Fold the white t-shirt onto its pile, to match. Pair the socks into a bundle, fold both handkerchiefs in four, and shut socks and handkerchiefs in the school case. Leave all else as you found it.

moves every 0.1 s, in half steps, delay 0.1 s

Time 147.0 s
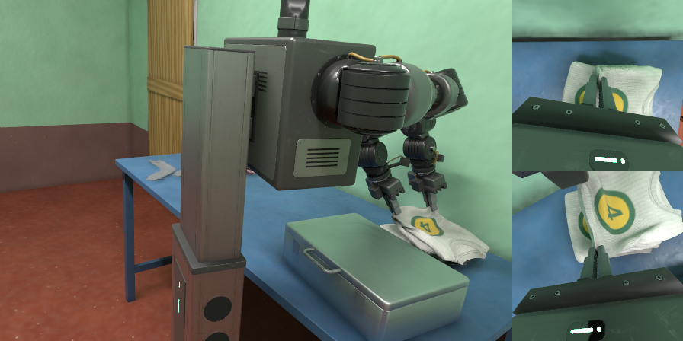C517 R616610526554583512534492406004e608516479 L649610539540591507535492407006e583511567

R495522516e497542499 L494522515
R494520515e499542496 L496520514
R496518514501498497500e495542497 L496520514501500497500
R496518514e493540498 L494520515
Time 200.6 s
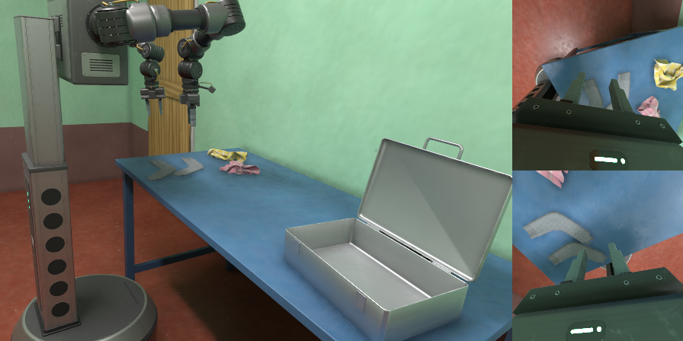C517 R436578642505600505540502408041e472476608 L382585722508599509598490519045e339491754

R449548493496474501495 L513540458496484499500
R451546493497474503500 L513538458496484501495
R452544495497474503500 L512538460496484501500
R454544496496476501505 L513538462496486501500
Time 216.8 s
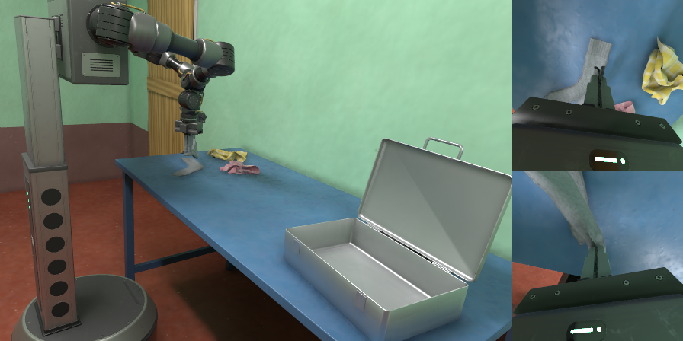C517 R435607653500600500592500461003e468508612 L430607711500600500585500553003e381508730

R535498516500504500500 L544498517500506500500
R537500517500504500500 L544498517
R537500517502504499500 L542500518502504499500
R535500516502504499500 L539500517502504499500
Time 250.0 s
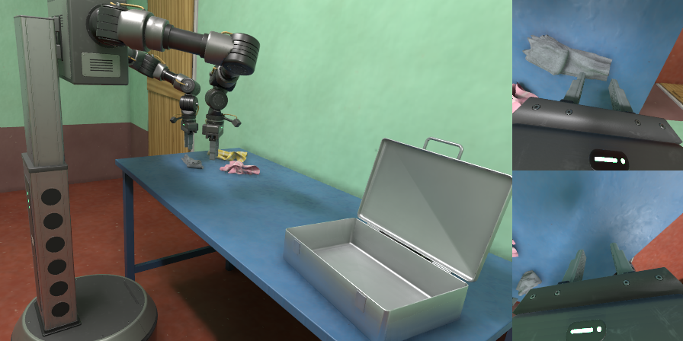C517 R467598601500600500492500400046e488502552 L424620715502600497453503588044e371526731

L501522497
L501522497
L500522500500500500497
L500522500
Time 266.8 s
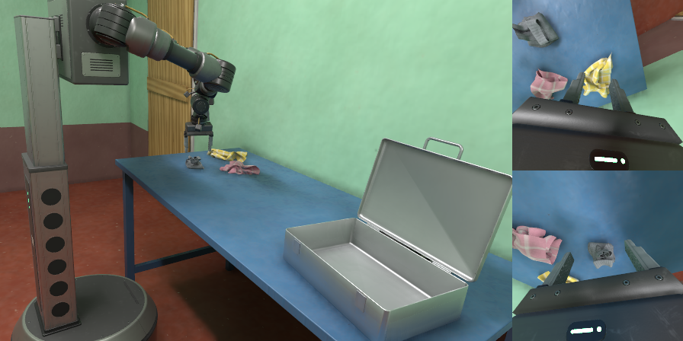C517 R442611671498598518405503470097e466524607 L443588731511599508508491599045e380496733

R483506545504522505503
R483508545504522505500
R486508540503520503500
R490504527503512501500
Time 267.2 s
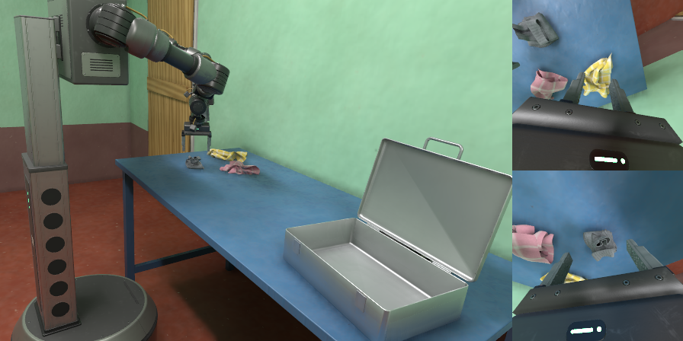C517 R439612680497598520401501483100e462526611 L443588731511599508508491599045e380496733

hold
hold
hold
hold
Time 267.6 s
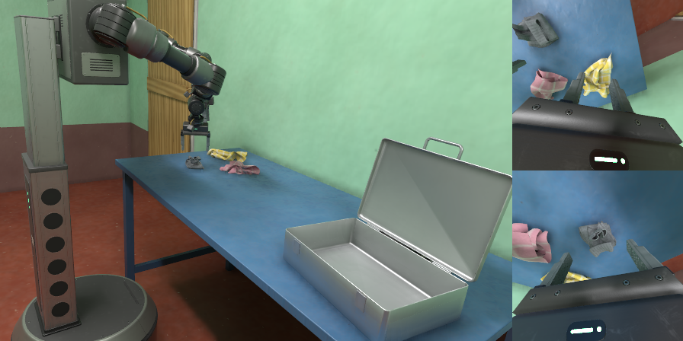C517 R437613683498598521401500489100e459526614 L443588731511599508508491599045e380496733

hold
R499500498
hold
hold
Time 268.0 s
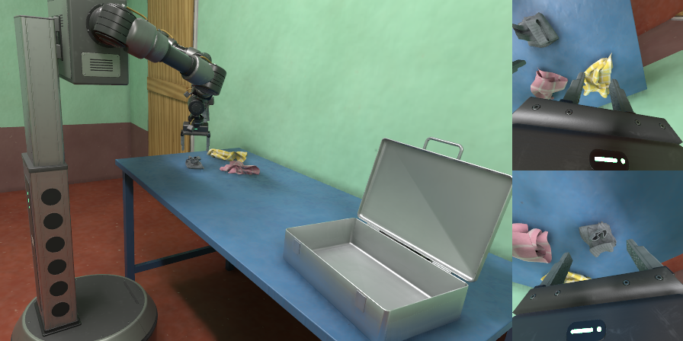C517 R437613683498598522401500488100e459526613 L443588731511599508508491599045e380496733

hold
R500514506500498500500
R499528511500494500503
R496532514500494500500
R498530513500494500500
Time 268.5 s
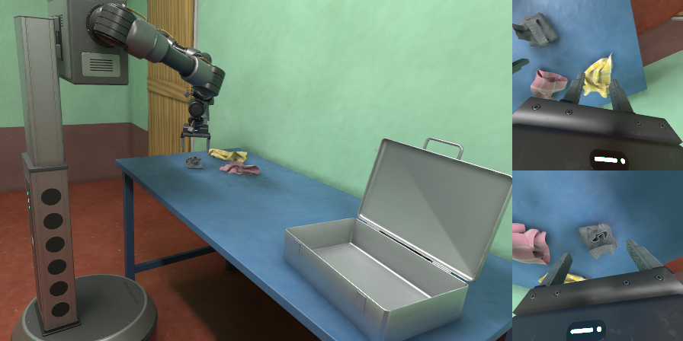C517 R437616684497598521401500486100e458528614 L443588731511599508508491599045e380496733

R497528511500496500495
R498528507500496500494
R498528507
R500526506500500500500
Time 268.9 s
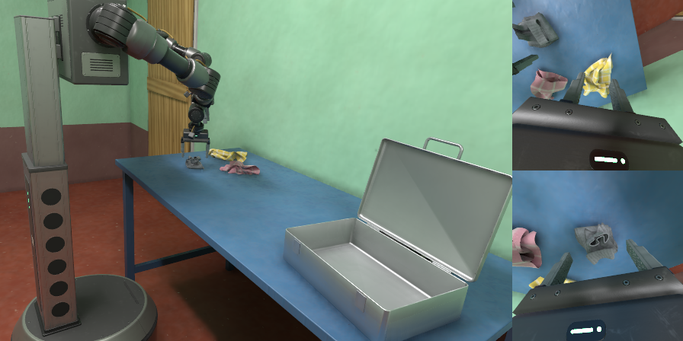C517 R437622686496598521401500483097e453530617 L443588731511599508508491599045e380496733

R498526507
R499526504500500500497
R499526504
R499524504
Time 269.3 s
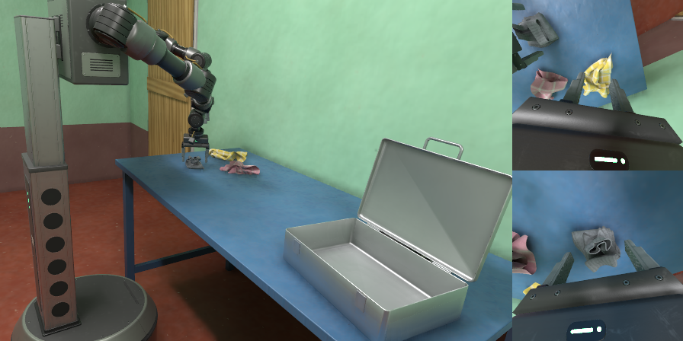C517 R437628688496598521402499483094e449533619 L443588731511599508508491599045e380496733

R499524503
R498522501
R500512500
R500504500500500500503
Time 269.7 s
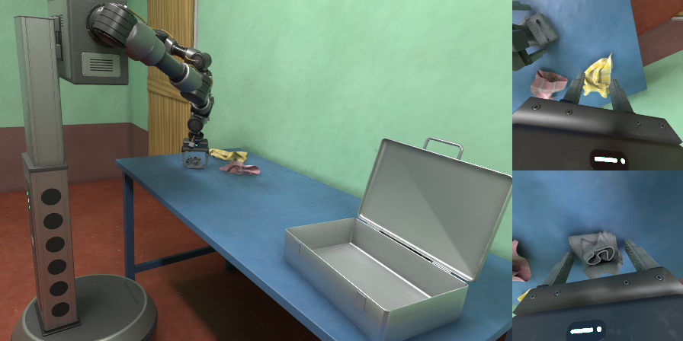C517 R436634688496598521402499483094e445536620 L443588731511599508508491599045e380496733

hold
hold
R500500500500500500495
hold
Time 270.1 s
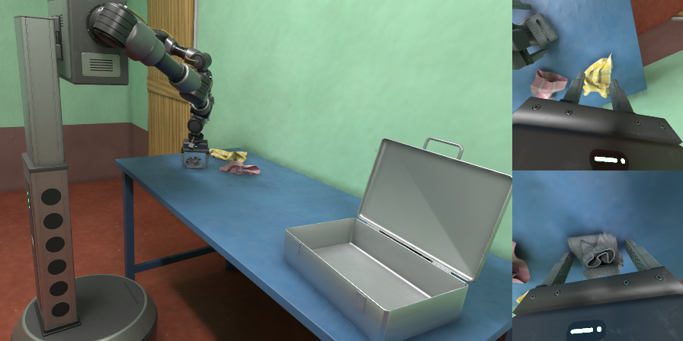C517 R436634688496598521402499483097e445536620 L443588731511599508508491599045e380496733

hold
hold
R499498498500500500497
hold
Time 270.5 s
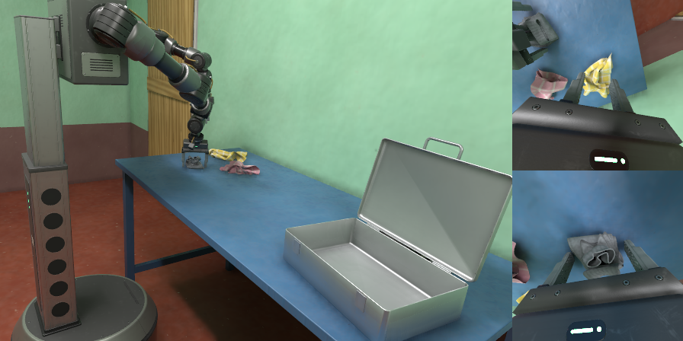C517 R436634688496598521402499483089e445536620 L443588731511599508508491599045e380496733

R500500500500500500497
hold
R500500500500500500497
hold
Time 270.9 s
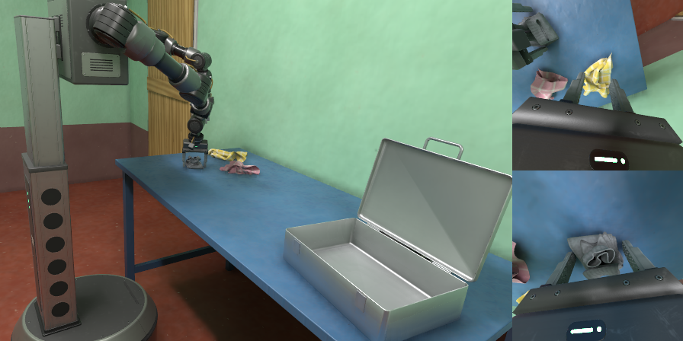C517 R436634688496598521402499483083e445536620 L443588731511599508508491599045e380496733

R500500500499502498497
hold
R499500498500500500497
hold
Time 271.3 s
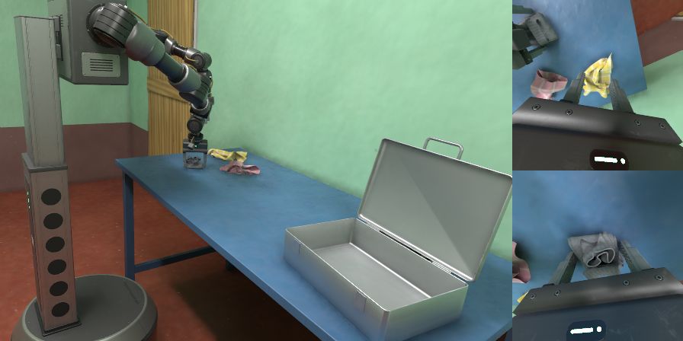C517 R436634688496598520401500483077e445536620 L443588731511599508508491599045e380496733

R500498500500500500497
hold
R500500500500500500497
hold
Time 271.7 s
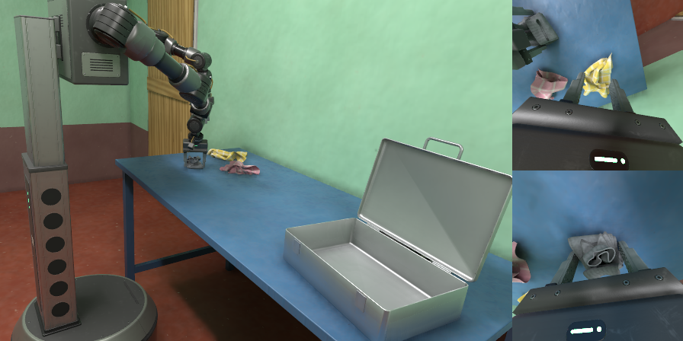C517 R436634688496598520401500483071e445536620 L443588731511599508508491599045e380496733

R500500500500500500497
hold
R500500500500500500497
hold
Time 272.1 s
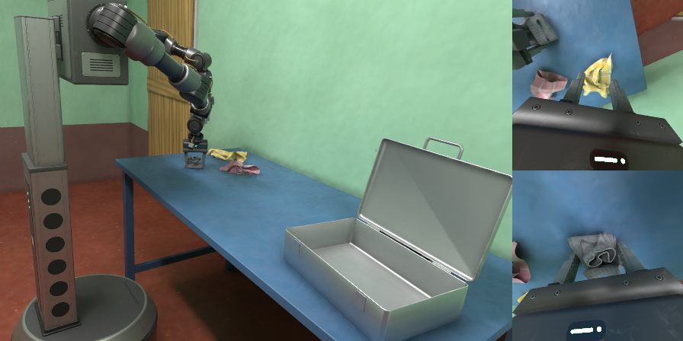C517 R436634688496598520401500483065e445536621 L443588731511599508508491599045e380496733

R499500498500500500497
hold
R500500500500500500497
hold
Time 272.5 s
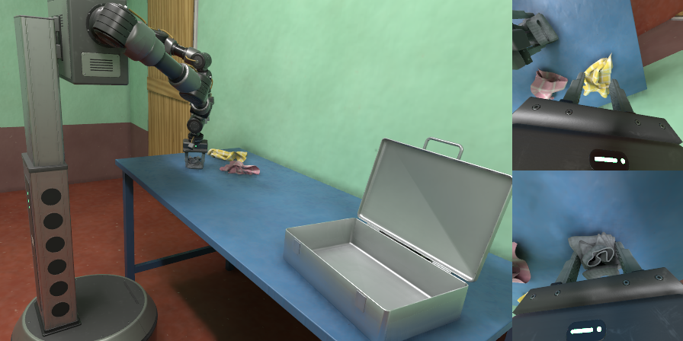C517 R436634688496598520401500483059e445536620 L443588731511599508508491599045e380496733

R500500500500500500497
hold
hold
R500498500500500500497
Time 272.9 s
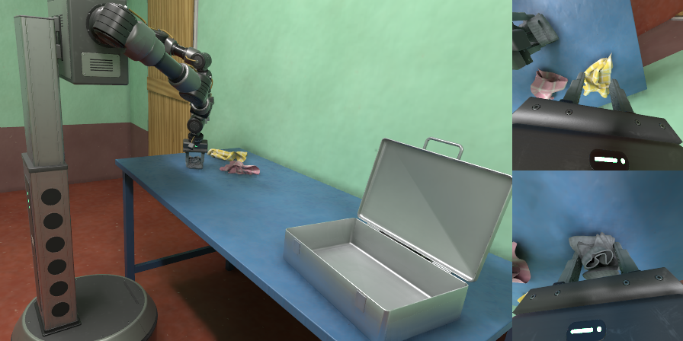C517 R436634688496598520401500483056e445536621 L443588731511599508508491599045e380496733

hold
R500500500500500500497
hold
R497500499500500500497
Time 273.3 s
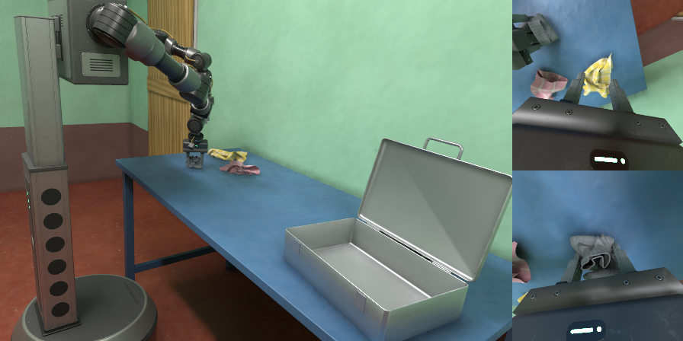C517 R436634688496598520401500483050e445536621 L443588731511599508508491599045e380496733

hold
R500500500500500500497
hold
R500500500500500500497
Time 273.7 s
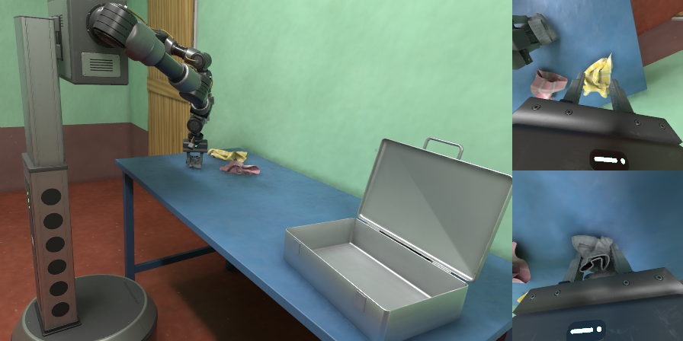C517 R436634688496598520401500483045e444536621 L443588731511599508508491599045e380496733

hold
R499500498500500500497
hold
R500500500500500500497
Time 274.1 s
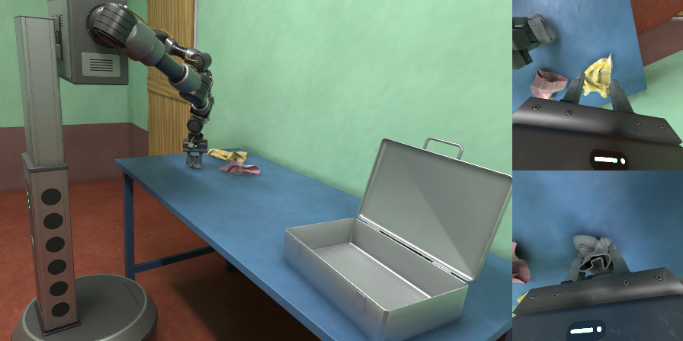C517 R436634688496598520401500483039e445536620 L443588731511599508508491599045e380496733

hold
R500498500500500500497
hold
R500500500500500500497
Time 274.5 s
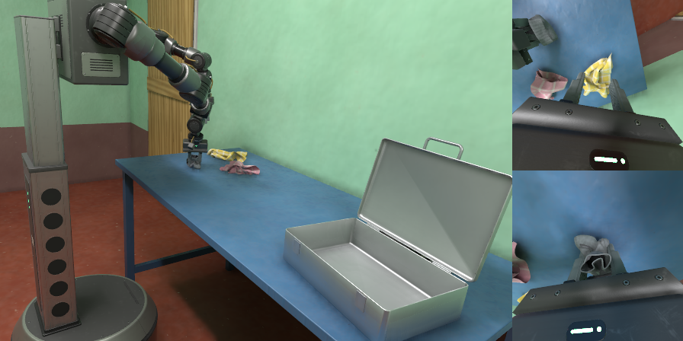C517 R436634688496598520401500483033e445536621 L443588731511599508508491599045e380496733

hold
R499500498500500500497
hold
R500500500
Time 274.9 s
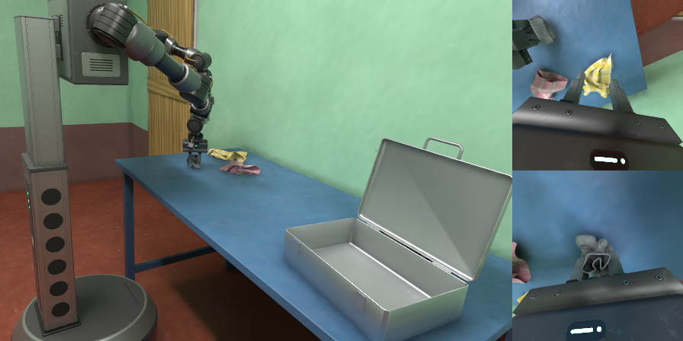C517 R436634688496598520401500483028e445536621 L443588731511599508508491599045e380496733

hold
R500500500500500500497
hold
R500500500500500500497
